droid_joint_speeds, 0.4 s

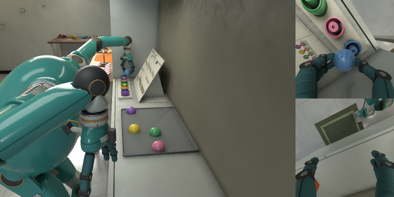R joints -28 81 82 124 -72 115 135, 250 -480 168, 0 0 -100, 36 93 0, 126, tips 0 -75 146, 12 74 147, -12 74 147. L joints 86 103 -77 43 -67 87 99, 387 748 85, 0 0 -100, -73 68 0, 46, tips 0 32 145, 12 -31 146, -12 -32 146. Torso joints 393. Base. Camera 301 -908 543, 14 91 -38, 99 -14 2

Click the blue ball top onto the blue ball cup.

[0.00, 0.00, 0.00, 0.00, 0.00, 0.00, 0.00, 0.00, 0.000, 0.000, 0.000, 0.000, 0.000, 0.000, 0.000, 0.000, 0.000, -0.15, 0.20, -0.05, 0.28, 0.17, -0.14, 0.02, 0.76, 0.000, 0.000, 0.000, 0.000, 0.000, 0.000, 0.000, 0.000, 0.000, 0.000, 0.000, 0.000, 0.000]
